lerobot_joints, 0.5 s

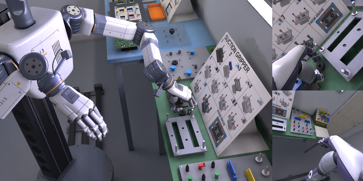R joints 89 63 -55 123 76 -99 54, 478 -262 1129, 0 0 -100, 100 0 0, 96, tips 15 -12 123, 21 106 124, 4 106 125, -13 107 122, -28 104 102. L joints 60 37 -71 101 30 -85 77, 603 168 840, 0 0 -100, -95 -30 0, 43, tips 14 -18 125, 23 -75 125, 6 -76 126, -10 -40 66, -22 -39 60. Torso joints 656. Base. Camera 934 -709 1754, -40 65 -64, 89 45 -10
{"right_j1.pos": 88.9, "right_j2.pos": 63.1, "right_j3.pos": -54.7, "right_j4.pos": 123.0, "right_j5.pos": 76.5, "right_j6.pos": -99.0, "right_j7.pos": 53.7, "right_grip.pos": 100, "right_thumb_x.pos": 15.0, "right_thumb_y.pos": -12.0, "right_thumb_z.pos": 123.1, "right_index_x.pos": 21.1, "right_index_y.pos": 105.7, "right_index_z.pos": 124.2, "right_middle_x.pos": 4.0, "right_middle_y.pos": 106.2, "right_middle_z.pos": 125.3, "right_ring_x.pos": -12.5, "right_ring_y.pos": 106.7, "right_ring_z.pos": 121.6, "right_little_x.pos": -28.1, "right_little_y.pos": 104.4, "right_little_z.pos": 102.2, "left_j1.pos": 59.7, "left_j2.pos": 37.1, "left_j3.pos": -70.9, "left_j4.pos": 100.9, "left_j5.pos": 30.5, "left_j6.pos": -85.3, "left_j7.pos": 76.5, "left_grip.pos": 44, "left_thumb_x.pos": 14.4, "left_thumb_y.pos": -18.0, "left_thumb_z.pos": 124.7, "left_index_x.pos": 23.5, "left_index_y.pos": -75.2, "left_index_z.pos": 125.1, "left_middle_x.pos": 6.4, "left_middle_y.pos": -75.8, "left_middle_z.pos": 125.6, "left_ring_x.pos": -9.8, "left_ring_y.pos": -40.1, "left_ring_z.pos": 66.1, "left_little_x.pos": -21.7, "left_little_y.pos": -39.2, "left_little_z.pos": 59.8, "t1.pos": 656.1, "forward.pos": 0.0, "left.pos": 0.0, "turn_left.pos": 0.0}

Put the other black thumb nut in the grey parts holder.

{"right_j1.pos": 88.9, "right_j2.pos": 63.1, "right_j3.pos": -54.7, "right_j4.pos": 123.0, "right_j5.pos": 76.5, "right_j6.pos": -99.0, "right_j7.pos": 53.6, "right_grip.pos": 100, "right_thumb_x.pos": 14.9, "right_thumb_y.pos": -11.9, "right_thumb_z.pos": 123.1, "right_index_x.pos": 21.1, "right_index_y.pos": 105.6, "right_index_z.pos": 124.3, "right_middle_x.pos": 3.9, "right_middle_y.pos": 106.2, "right_middle_z.pos": 125.3, "right_ring_x.pos": -12.6, "right_ring_y.pos": 106.7, "right_ring_z.pos": 121.6, "right_little_x.pos": -28.1, "right_little_y.pos": 104.3, "right_little_z.pos": 102.2, "left_j1.pos": 59.2, "left_j2.pos": 37.0, "left_j3.pos": -71.0, "left_j4.pos": 100.5, "left_j5.pos": 30.0, "left_j6.pos": -84.6, "left_j7.pos": 76.7, "left_grip.pos": 29, "left_thumb_x.pos": 15.4, "left_thumb_y.pos": -23.7, "left_thumb_z.pos": 124.7, "left_index_x.pos": 23.5, "left_index_y.pos": -65.2, "left_index_z.pos": 126.1, "left_middle_x.pos": 6.3, "left_middle_y.pos": -64.8, "left_middle_z.pos": 125.6, "left_ring_x.pos": -9.9, "left_ring_y.pos": -40.2, "left_ring_z.pos": 65.4, "left_little_x.pos": -21.0, "left_little_y.pos": -38.6, "left_little_z.pos": 59.2, "t1.pos": 656.1, "forward.pos": 0.0, "left.pos": -0.1, "turn_left.pos": 0.0}
